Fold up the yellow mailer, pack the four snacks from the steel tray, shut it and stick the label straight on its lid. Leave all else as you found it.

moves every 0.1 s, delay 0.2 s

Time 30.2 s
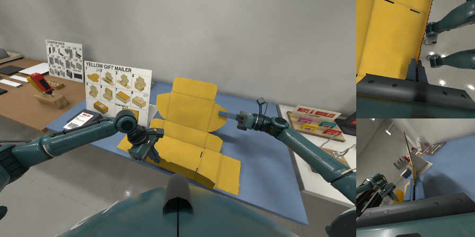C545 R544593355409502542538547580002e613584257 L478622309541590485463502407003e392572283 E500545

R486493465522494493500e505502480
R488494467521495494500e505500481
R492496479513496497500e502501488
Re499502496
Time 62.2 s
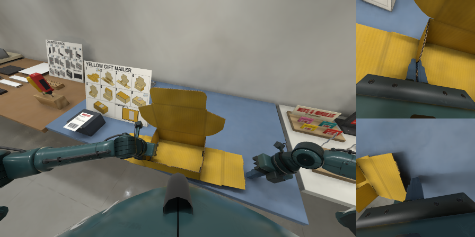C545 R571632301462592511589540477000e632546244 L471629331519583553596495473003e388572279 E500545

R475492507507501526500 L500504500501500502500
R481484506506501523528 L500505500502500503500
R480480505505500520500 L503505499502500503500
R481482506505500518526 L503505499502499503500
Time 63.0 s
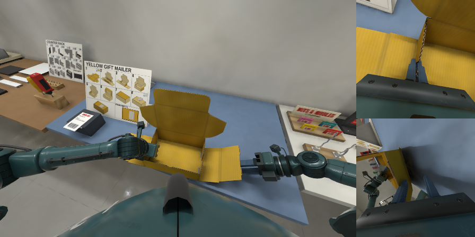C545 R555623305420555524553584486046e632547242 L470630331514583554596502472003e390572281 E500545

R478501505501500505500
R478503505500500503500
R477501506500500501500e495511514
R477499507
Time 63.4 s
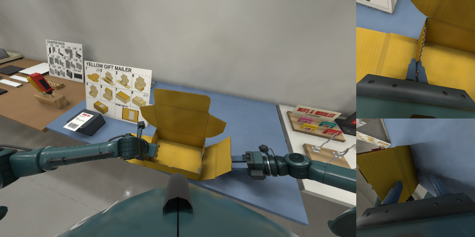C545 R545623307414545524544589488072e631554246 L471630331514583554596503472003e390572281 E500545

R479493507500500498500
R481489505499500497500
R483485505499500497503
R483483505499500497503
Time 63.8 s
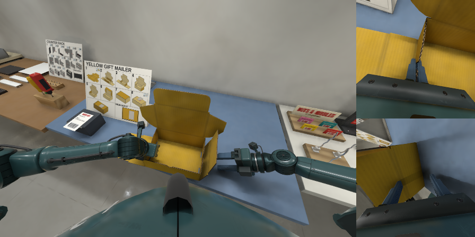C545 R535622310415546524544589488072e629558251 L471629331514583554596502472003e390572281 E500545

R483484505499500496497
R482487505499500496494
R479491505498500495500 L501505500
R478495505497500492494
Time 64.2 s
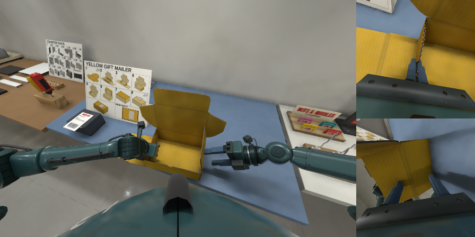C545 R528615312417551524549586487068e628555257 L471629331514583554596502472003e390572281 E500545

R483501503495499485500
R491507502494500477496
R496509503493501473500
R498510502493501473496
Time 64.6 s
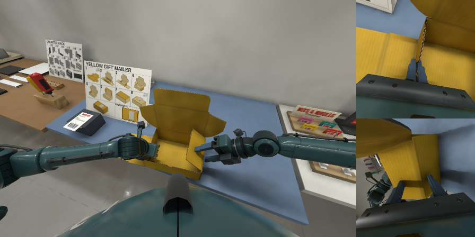C545 R521613313427565520563576484058e624553269 L471629331513583554596503472003e390573281 E500545

R499514502493500473500
R501518501494500473493
R503519503501502475500
R504518506510502478494
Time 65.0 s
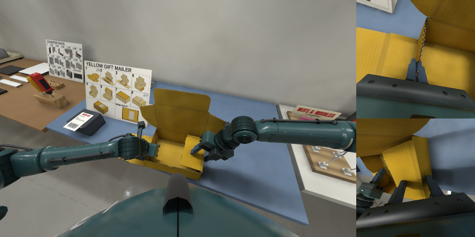C545 R520617314458590513587544478050e614551284 L471629331513583554596503473003e390573281 E500545

R505516508516503479500
R506515509517503480494
R506514509518504480500
R507512509518505482487
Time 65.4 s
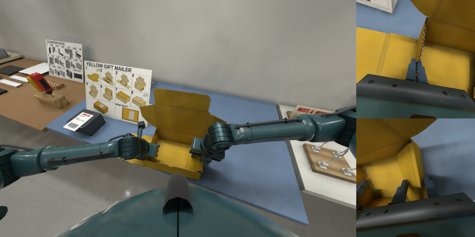C545 R522623316489595529596518479039e600552297 L471629331513583554596503473003e390573281 E500545

R507508505512503489500
R507504501504501496490
R508504499
R510505499499501499490
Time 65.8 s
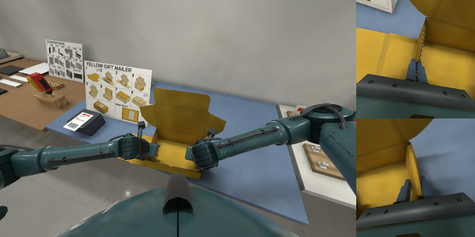C545 R525625319509587548597503476026e588557303 L471629331513583554596503473003e390573281 E500545

R509505499499501498490
R508505499498501498490
R507505499498501497490
R507505499498501497490
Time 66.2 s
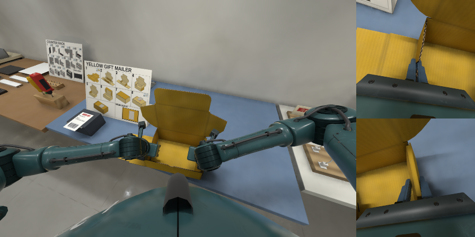C545 R526625318507587549597505477022e590557302 L471629331512583554596503473003e391573281 E500545

hold
hold
hold
R503505500498501497515
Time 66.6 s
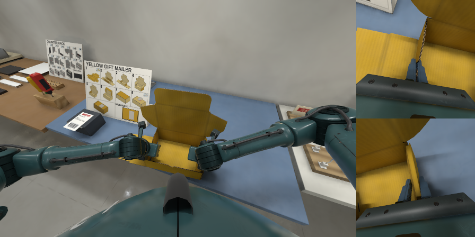C545 R526625318507587549597505477021e591557301 L471629331512583554596503474003e391573281 E500545

R501505500497501497514
R498507498489501498500e495498503
R496510496481501500500e498496502
R496513495478501502500e500499500
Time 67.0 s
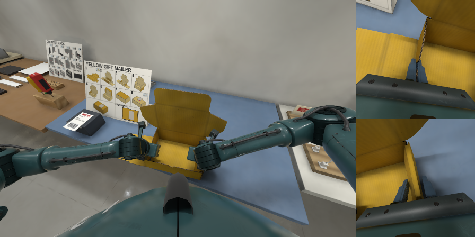C545 R526626318509588546597503476035e590557302 L471629331513583554596503473003e391573281 E500545

R497512493479501503481e501501499
R499508495486500503500e503501498
R501504498494500502490e505502497
R503504498499499502490e506502496
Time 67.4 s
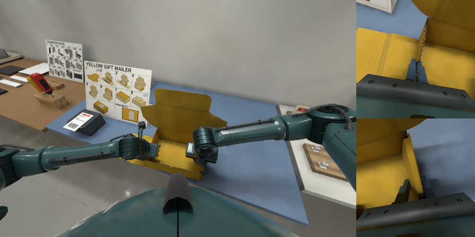C545 R525631316506598519597499474029e589556302 L471630331513583554596503473003e391573281 E500545

R504503498500499502490
R505502498500500502490
R505502499500500501491
R504501499499500500492
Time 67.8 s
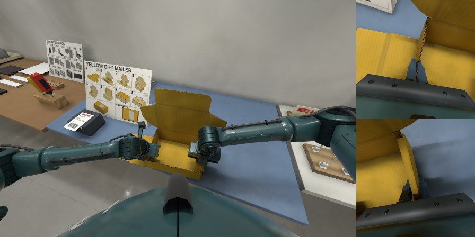C545 R526631316501598518597504475017e593556300 L471630331513583554596503473003e391573281 E500545

R503502499499500499493
R501501500500500499495
R501501500500500500495
R501501500500500500495
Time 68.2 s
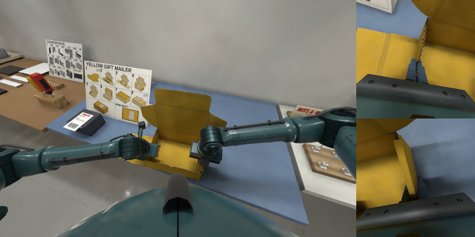C545 R526631315500598518597504475010e595556299 L471630331513583554596503473003e391573281 E500545

hold
R501501500500500500509
hold
R501502500501500500500
R502502502506500498500
R502502504511500496500
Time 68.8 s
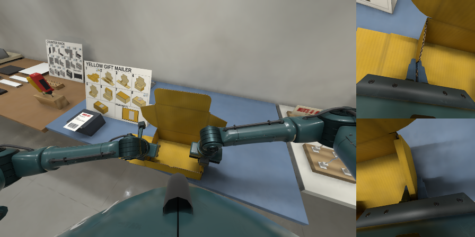C545 R526631315501598518597504476010e595556299 L471630331513583554596503473003e391573281 E500545

R503501505514501495500
R503501506515501495500
R503501506515501495500
R503501506515501495500
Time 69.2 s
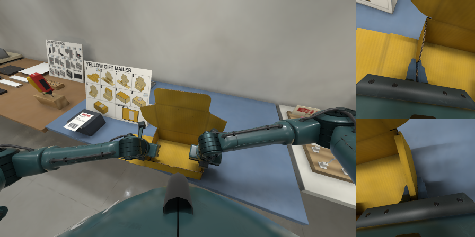C545 R527631316504595530597503476010e593557300 L471630331513583554596503473003e391573281 E500545

hold
R502504502506501498490
hold
hold
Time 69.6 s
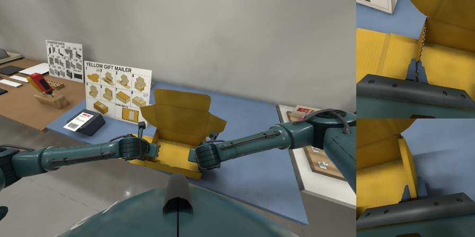C545 R527630318508589544597503476011e591559300 L471630331513583555596503473003e391573281 E500545

hold
R501505501504501498506
hold
hold
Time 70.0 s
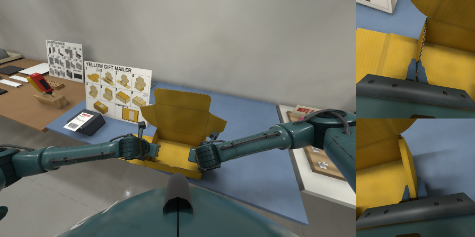C545 R527630318508589545597503476009e591559300 L471630331513583555596503473003e391573281 E500545

hold
hold
hold
R500504499502500499507
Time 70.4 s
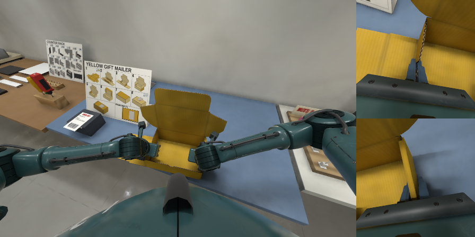C545 R527630318509588546597502476015e590559301 L471630331512583554596503473003e391573281 E500545

R500499499
R500493500e499496502
R500492501e499495502
Re498496502
hold
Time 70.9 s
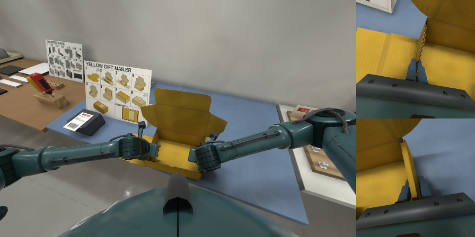C545 R527628318510588547597502476022e590559301 L471629331513583554596503473003e391573281 E500545

hold
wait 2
R500500501500500500478 L499505500501500500523
hold
hold
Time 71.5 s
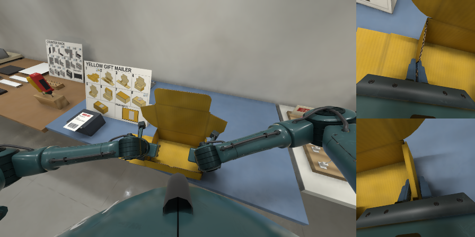C545 R527627318510587548597502476022e590558301 L471630331513583554596503473003e391573281 E500545

hold
hold
hold
hold
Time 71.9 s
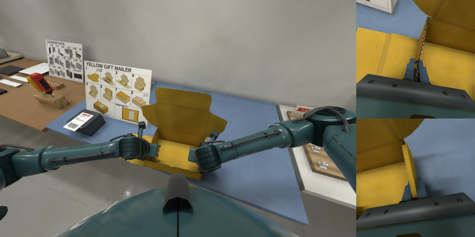C545 R527627318510587548597502476009e590558301 L471630331513583554596503473014e391573281 E500545

R500501500
R500501500500500500500 L498492500
L496469500
L492451502498500499500e488474504
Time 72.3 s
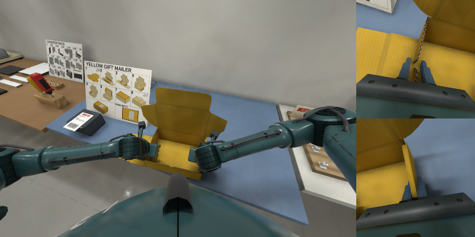C545 R527627318510587548597502476009e590558301 L471629330513583554596503473026e391573281 E500545

L486450501492501498500e484467502
L478464501484502496492
L471482501476503494500
R500500500500500501500 L464495504472504493486
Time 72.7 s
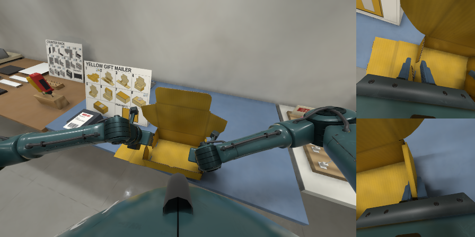C545 R527627318510587548597502476009e590557301 L466611331515587548596499472026e386564282 E500545

R500500500501500503500 L459501505471504492500
R501500501501500505500 L455508506476503493500
R501499501501499506500 L453515507485502494500
R501499500501499504500 L451522508491502496491
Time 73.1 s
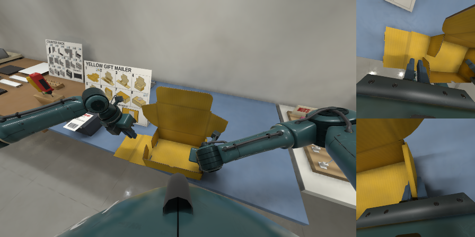C545 R528627318508587548597505476009e591558300 L450609332526596510593478472009e380555277 E500545

R500500500501500502500 L450525509494501497500
L458532508495501496500
L471543506496501496500
L485539503498500497500
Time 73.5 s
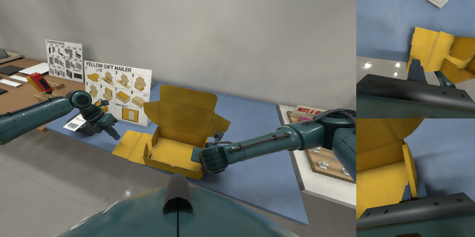C545 R528627318503587549597510477009e595558299 L430618336532595496591468474000e377556273 E500545

L494521501
hold
hold
L500500500
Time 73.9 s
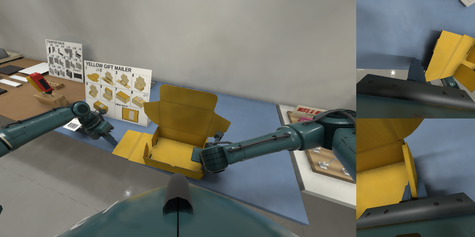C545 R528627318503587549597510477009e595558299 L424630337536593493589463474000e379562273 E500545

Le499496501
hold
R500499499
hold
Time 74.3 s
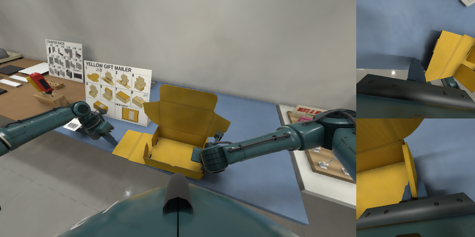C545 R528627318503587549597510477009e595558299 L424630337536593493590464474000e379561273 E500545

hold
hold
L515501497497501487500
L528501494494501474514
R499500501500500498500 L526493494493500473500
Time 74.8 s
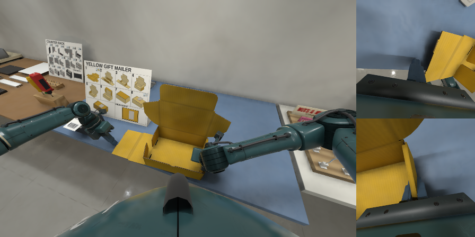C545 R528627318503587549597510477009e595558299 L424630337536593493590464475000e379560273 E500545

R499500501499500496500 L519483495494500477528
R496499501499500497500 L519480495495500480500
R498500501499500497500 L519483495496500482526
L521486495496500484500
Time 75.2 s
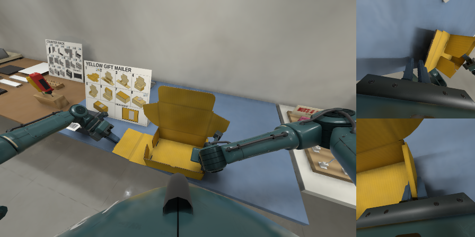C545 R528627318507587548597506476009e593557300 L433626335566574486571433479017e381566274 E500545

R498500500500500499500 L522490494496500486523
L525496493497501490500
L523499494498501493521
L522502494499500495500
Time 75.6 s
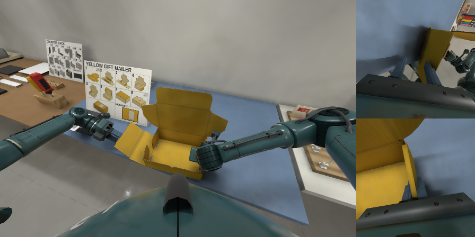C545 R528627318510587548597502476009e591558301 L441620333581555482553417483051e383569273 E500545

L522504494e502503499
L523502494500500499500
R500500500 L523498494
L522494494500500501500
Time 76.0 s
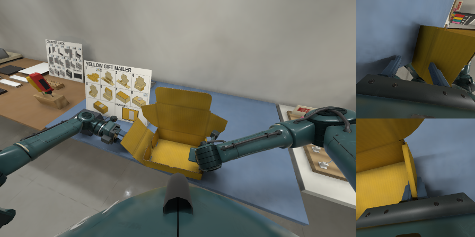C545 R528627318510587548597502476009e591558301 L450620330586548481546412485072e384572273 E500545

L519489495500500503500
L517485496501500504503
L515483496501500503503
R500500500 L509489497501500502496
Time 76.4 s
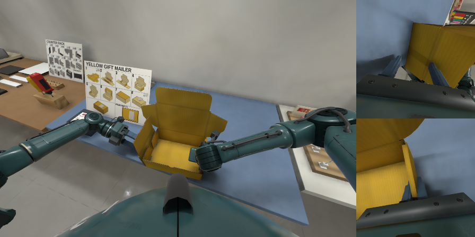C545 R527627318509587548597503477009e591558301 L459618328585549481547413485072e384572273 E500545

hold
hold
hold
hold
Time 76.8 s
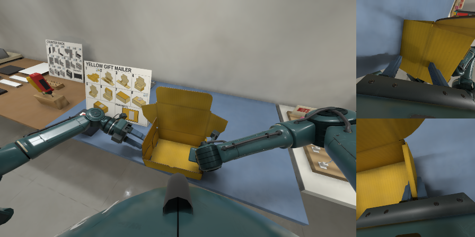C545 R527627318509587548597503477009e591558301 L464614327583553482550415484070e383570273 E500545

hold
L509495498500500501503
L517490496501500503503
L522489494501500505496
L523494494502500508490
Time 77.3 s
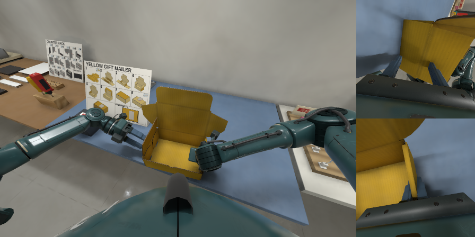C545 R527627318509587548597503477009e591558301 L465613327583553482551415484072e383570273 E500545

L518501495504501516500e504488514
L511506497506501523495e505482518
L505507499507500526500
L503509499507500527496
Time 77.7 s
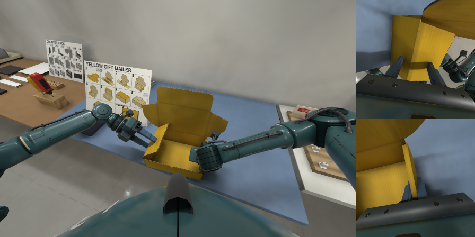C545 R528627318510587548597502476009e591558301 L473611324574565483562424481062e384567277 E500545

L501513500506500527500
L501518500507500526493
L500519502511499522500
L500519503514499517493
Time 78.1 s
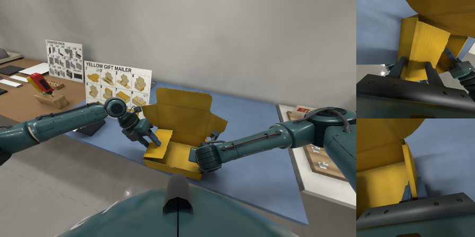C545 R528628318510587548597502476009e591558301 L475615324545589491585455475053e388561286 E500545

L499520504513499514500
L500521504511498513493
L499518505509498512495
L500517505506499511495e515504510
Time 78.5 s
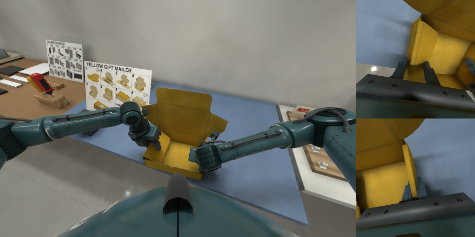C545 R528628318510587548597502476009e591558301 L474622326518598508594485471042e394560292 E500545

L498519504504499509500e513503508
L497517503502499506478
L497512502
L497509501500500500490
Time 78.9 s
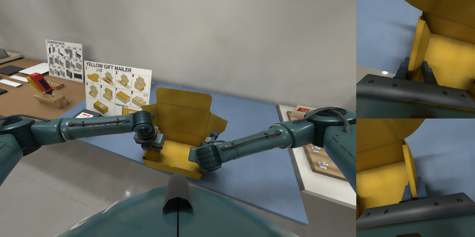C545 R528627318510587548597502476009e591558301 L473629327501598518596504472033e400561296 E500545

L495508501499500499490
L494508501499500498490
L493507501499500499490
L493506501499500499490
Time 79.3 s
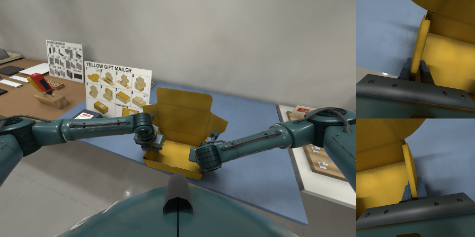C545 R528628318510587548597502476009e590558301 L472630328503598518596502472022e399561295 E500545

L494506501499500500490
L496505501500499501492
L497505500500499502493
L498505500500500501493
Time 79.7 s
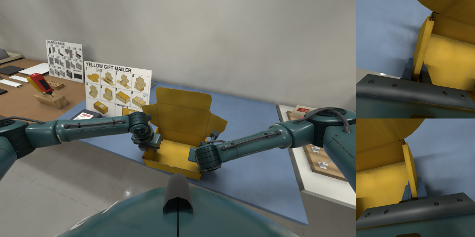C545 R527627318510587548597502476009e590558301 L471630328506598517596499472015e397561293 E500545

L499505500499500500495
L499505500499500500495
L499505500499500500495
L499505500499500500509
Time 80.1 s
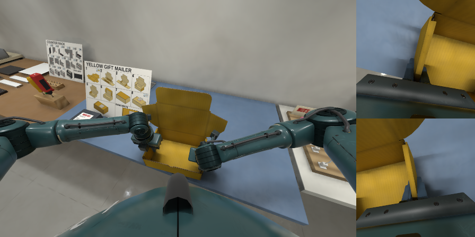C545 R528627318510587548597502476009e590558301 L471630329505598518596500472010e397561294 E500545

L499505500499500500490
L500505500500500499500
L500503502505499498500
L501503504511499497500
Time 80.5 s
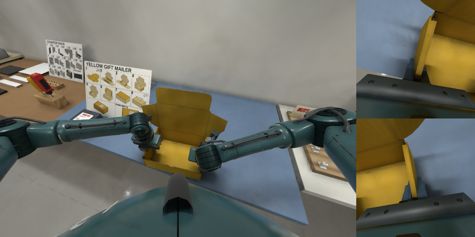C545 R527627318510587548597502476009e591558301 L471631329504598518596501472009e398562294 E500545

L501503505516500496500
L501503504516499495500
L501504503515499496500
L501505503515500496500
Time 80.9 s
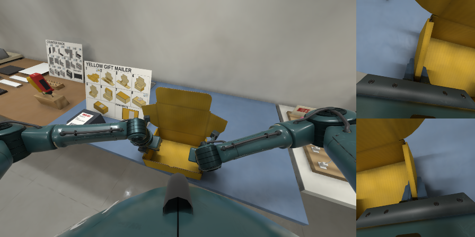C545 R527627318510587548597502476009e591558301 L471630330507594533596502472009e395563291 E500545

L500505501510500498500
hold
hold
L499506498501500499514
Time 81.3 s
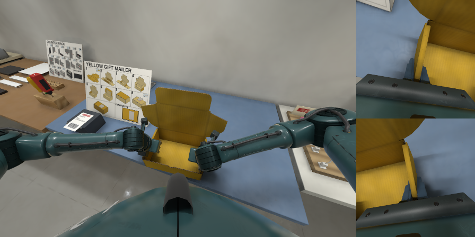C545 R527627318509587548597502477009e591558301 L471630332510588547596503473009e393565288 E500545

L499506498501500499506
hold
hold
hold
